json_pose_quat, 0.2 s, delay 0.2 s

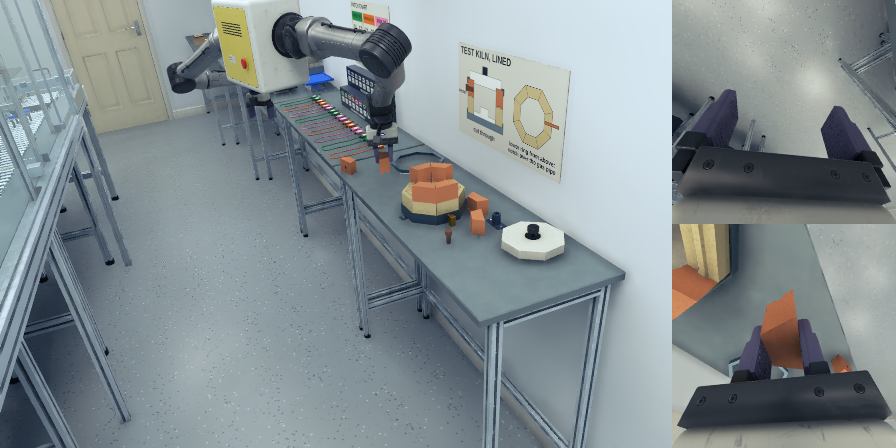R 183 -389 993, 0 0 -100, -84 55 0, 32. L 170 522 952, 0 0 -100, 50 -87 0, 94. Base. Camera -732 -1691 1636, 42 77 -48, 84 -53 -12
{"right": {"position": [0.183, -0.389, 0.993], "rotation": [0.000, -0.475, 0.880, -0.001], "gripper": 0.032}, "left": {"position": [0.170, 0.522, 0.952], "rotation": [0.000, -0.966, -0.260, 0.001], "gripper": 0.094}, "base": [0.000, 0.000, 0.000]}

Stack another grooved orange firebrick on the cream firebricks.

{"right": {"position": [0.189, -0.461, 1.034], "rotation": [0.000, -0.346, 0.938, -0.001], "gripper": 0.022}}
